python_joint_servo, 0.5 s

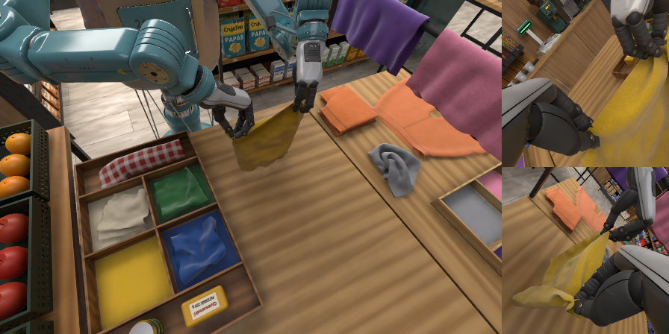R joints 93 11 -77 69 93 -63 -32, 565 52 989, 11 -1 -99, 9 100 0, 0, tips 12 42 123, 17 53 125, 3 52 124. L joints 50 27 -14 110 40 -95 7, 567 219 1005, 13 -5 -99, -92 36 -14, 0, tips 14 -40 125, 21 -47 125, 4 -50 125. Torso joints 276. Base. Camera 884 -71 1379, -47 26 -85, 42 91 4
right.servo_j([1.616, 0.186, -1.351, 1.208, 1.626, -1.098, -0.554])
right.gripper.move(0.000)
right.move_thumb(0.012, 0.042, 0.123)
right.move_index(0.017, 0.053, 0.125)
right.move_middle(0.003, 0.052, 0.124)
left.servo_j([0.866, 0.463, -0.240, 1.924, 0.690, -1.652, 0.128])
left.gripper.move(0.000)
left.move_thumb(0.014, -0.040, 0.125)
left.move_index(0.021, -0.047, 0.125)
left.move_middle(0.004, -0.050, 0.125)
torso.move(0.276)
base.move(0.000, 0.000, 0.000)

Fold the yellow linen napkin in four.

right.servo_j([1.640, 0.161, -1.337, 1.147, 1.629, -1.116, -0.573])
right.move_thumb(0.018, 0.064, 0.113)
right.move_index(0.019, 0.037, 0.118)
right.move_middle(0.004, 0.044, 0.121)
left.servo_j([0.917, 0.453, -0.240, 1.890, 0.682, -1.656, 0.136])
left.move_thumb(0.018, -0.069, 0.112)
left.move_index(0.019, -0.031, 0.117)
left.move_middle(0.005, -0.040, 0.120)
